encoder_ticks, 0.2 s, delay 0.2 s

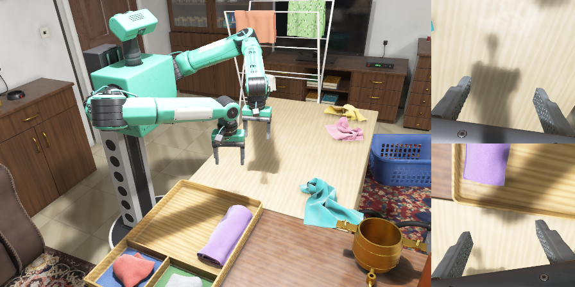R joints 116 38 -117 99 -71 76 -54, 593 -191 992, 0 1 -100, -94 -33 0, 80. L joints 111 16 -112 87 111 -77 -16, 611 27 990, 0 0 -100, -99 -17 0, 80. Torso joints 584. Base. Camera 1066 -1099 1668, -43 75 -51, 88 47 -7
3363,2475,717,3180,1236,2916,1430,80,3311,2229,777,3033,3316,1177,1868,80,584,0,0,2048

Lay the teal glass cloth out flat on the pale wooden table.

3366,2465,719,3184,1236,2918,1439,80,3314,2243,776,3046,3314,1180,1868,80,584,3,45,2048
